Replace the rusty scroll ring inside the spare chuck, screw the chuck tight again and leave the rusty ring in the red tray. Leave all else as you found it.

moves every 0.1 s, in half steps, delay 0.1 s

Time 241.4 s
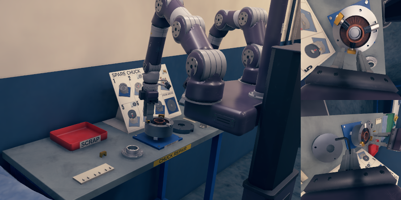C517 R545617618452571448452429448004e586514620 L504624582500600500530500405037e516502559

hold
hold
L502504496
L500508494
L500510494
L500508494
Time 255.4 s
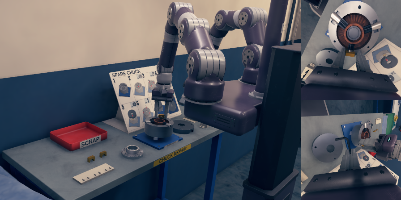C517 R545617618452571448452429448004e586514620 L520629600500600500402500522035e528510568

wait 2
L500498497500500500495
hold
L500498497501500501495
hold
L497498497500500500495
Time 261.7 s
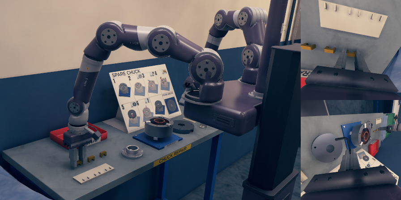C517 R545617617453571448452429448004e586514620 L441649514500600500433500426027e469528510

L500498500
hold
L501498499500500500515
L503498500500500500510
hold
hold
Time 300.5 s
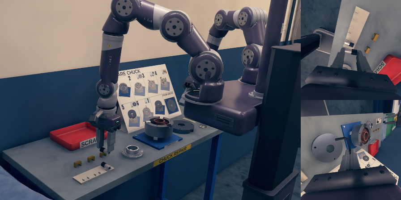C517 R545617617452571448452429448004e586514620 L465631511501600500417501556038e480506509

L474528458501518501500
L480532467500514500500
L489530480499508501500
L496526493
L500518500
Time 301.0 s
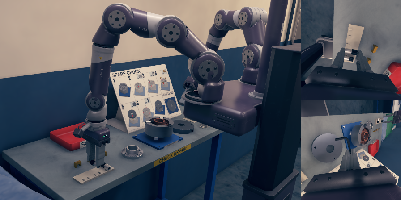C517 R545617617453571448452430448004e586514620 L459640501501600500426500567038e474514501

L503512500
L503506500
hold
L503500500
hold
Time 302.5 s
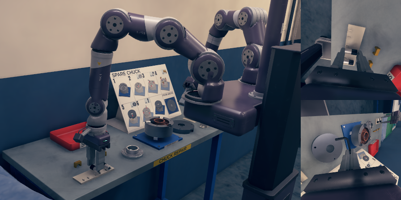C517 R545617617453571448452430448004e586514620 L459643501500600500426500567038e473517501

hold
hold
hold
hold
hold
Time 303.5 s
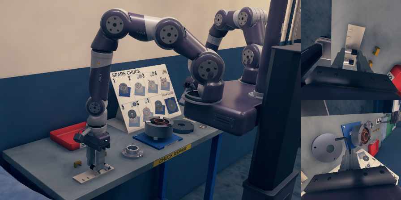C517 R545617617453571448452430448004e586514620 L459643501500600500426500567038e473517501

hold
hold
hold
hold
hold
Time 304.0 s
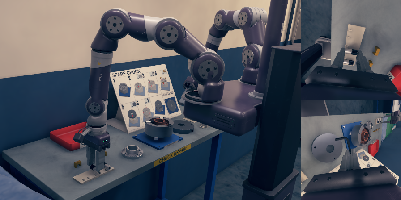C517 R545617617453571448452429448004e586514620 L459643501500600500426500567038e473517501

hold
hold
hold
hold
hold
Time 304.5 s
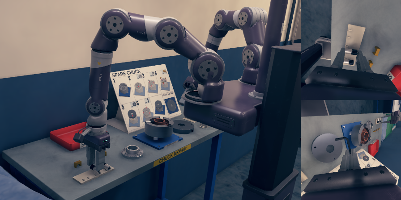C517 R545617617453571448452430448004e586514620 L459643501500600500426500567038e473517501

hold
hold
hold
hold
hold
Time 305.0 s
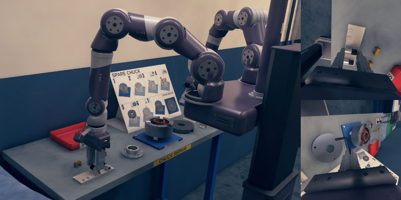C517 R545617617453571448452429448004e586514620 L459643501500600500426500567038e473517501

hold
hold
hold
hold
hold
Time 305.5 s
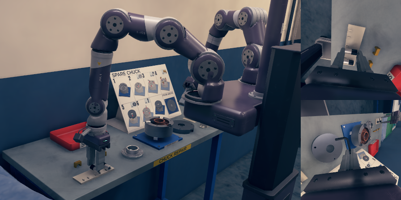C517 R545617617453571448452429448004e586514620 L459643501500600500426500567038e473517501

hold
hold
hold
hold
hold
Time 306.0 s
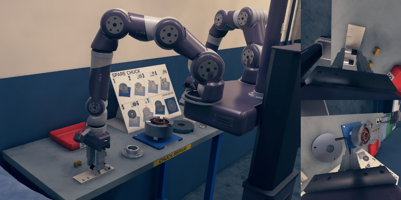C517 R545617617453571448452429448004e586514620 L459643501500600500426500567038e473517501

hold
hold
hold
hold
hold
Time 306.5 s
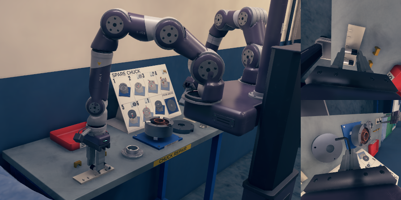C517 R545617617453571448452429448004e586514620 L459643501500600500426500567038e473517501

hold
L501500499
L501502499
L503504500
L503504500
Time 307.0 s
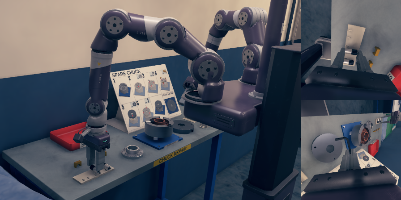C517 R545617617453571448452429448004e586514620 L459644501500600500426500567038e473518501

L503502500
L501502499
L501502499
L501502499
hold
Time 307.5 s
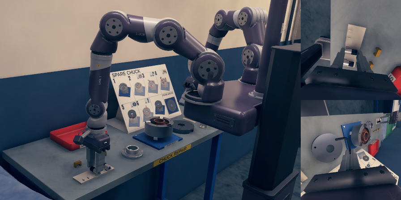C517 R545617617453571448452429448004e586514620 L459645501500600500426500567038e473519501

L503500500
hold
hold
L503500500500500500514
L503500500500500500509
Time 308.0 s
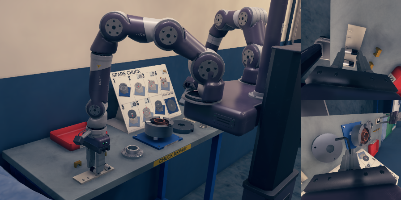C517 R545617617453571448452429448004e586515620 L459645501500600500426500567038e472519501

L501498499
hold
hold
hold
hold
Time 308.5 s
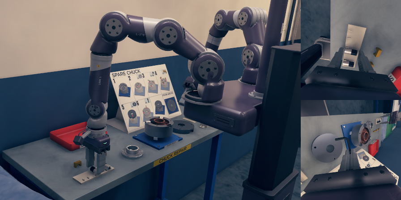C517 R545617617453571448452429448004e586514620 L459645501500600500426500567047e472519501

hold
hold
hold
hold
hold
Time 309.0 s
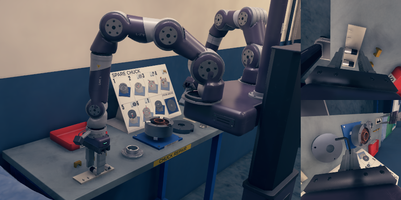C517 R545617617453571448452429448004e586514620 L459645501500600500426500567047e472519501

hold
hold
hold
hold
hold
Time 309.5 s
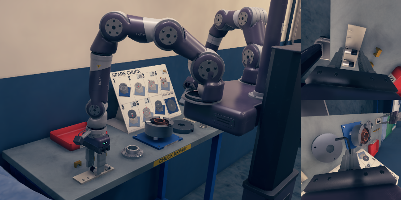C517 R545617617453571448452429448004e586514620 L459645501500600500426500567047e472519501

hold
hold
L503492500
L504484502
L508472506500498500500
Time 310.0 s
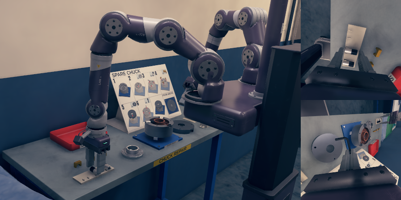C517 R545617617453571448452430448004e586514620 L459645501500600500426500567047e473519501

L514462515500494500500
L520454530500486500500
L530452546501480499500
L537452559501476499500
L541454566500472500500
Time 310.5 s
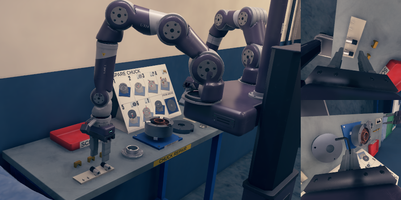C517 R545617617453571448452430448004e586515620 L463635507500600500420500560047e477510506

L542454570500470500500
L543456572500470500504
L546460572501470499500
L546468575501470499497
L547478576501468499500
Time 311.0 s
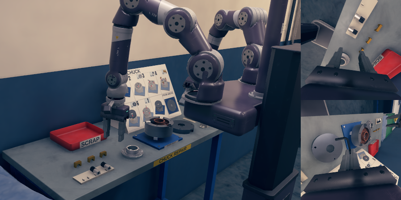C517 R545617617453571448452429448004e586514620 L473624525499600500407499537051e488498520

L547486579501468499500
L550492582501470499500
L551496583501470499500
L553498582501470499500
L550496582501470499500
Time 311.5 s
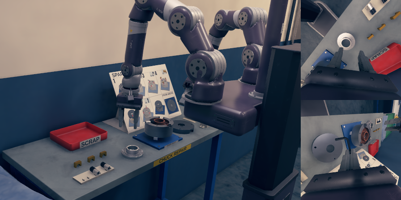C517 R545617617453571448452430448004e586514620 L486621546499600500401499510048e499495536

L550496585501470499500
L550498585501470499500
L549502583501472499500
L549506581501474499500
L543510572501478499500
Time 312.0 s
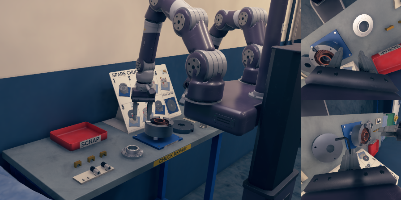C517 R545617618453571448452429448004e586514620 L498620568499600499401499484048e511497549

L536514562501482499500
L524518543503488500500
L515518524503494500500
L507514510
L504510504501498499500
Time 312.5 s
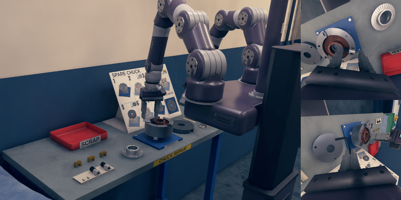C517 R545617618452571448452429448004e586514620 L506624582499600499405499470048e518502558

hold
hold
L500498497
hold
hold
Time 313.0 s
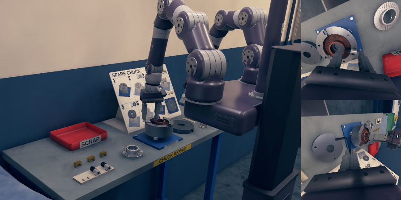C517 R545617618452571448452429448004e586514620 L507626582500600500405500469048e518504559

hold
hold
L499498496
hold
hold
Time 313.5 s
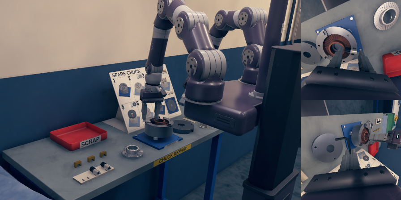C517 R545617618452571448452429448004e586514620 L507626582500600500405500469048e518503559

hold
hold
hold
hold
hold
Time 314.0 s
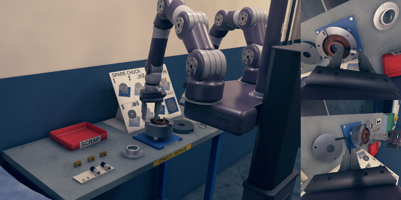C517 R545617618452571448452429448004e586514620 L506626582500600500405500469048e518503559

hold
hold
hold
hold
hold
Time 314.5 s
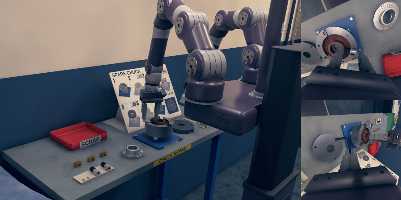C517 R545617618452571448452429448004e586514620 L506626582500600500405500469048e518503559

hold
hold
hold
hold
hold
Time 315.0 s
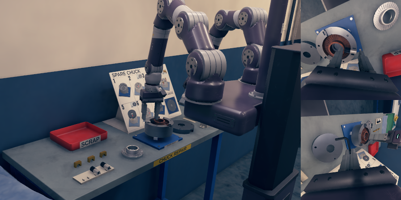C517 R545617618452571448452429448004e586514620 L506626582500600500405500469048e518503559

hold
hold
hold
hold
hold
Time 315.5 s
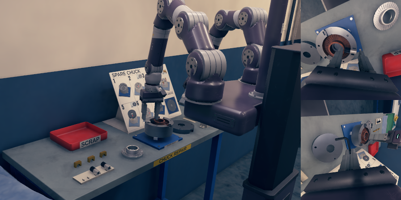C517 R545617618452571448452429448004e586514620 L506626582500600500405500469048e518503559

hold
hold
hold
hold
hold
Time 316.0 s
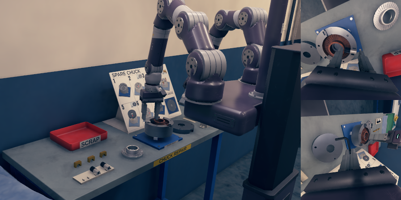C517 R545617618452571448452429448004e586514620 L506626582500600500405500469048e518503559

hold
hold
hold
hold
hold
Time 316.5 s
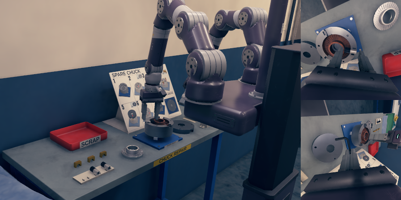C517 R545617618452571448452429448004e586514620 L506626582500600500405500469048e518503559

hold
hold
hold
hold
hold
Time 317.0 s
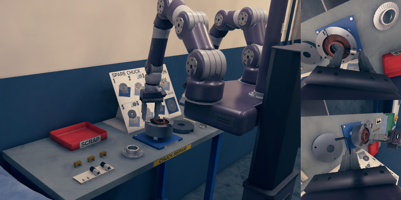C517 R545617618452571448452429448004e586514620 L506626582500600500405500469048e518503559

hold
hold
hold
hold
hold
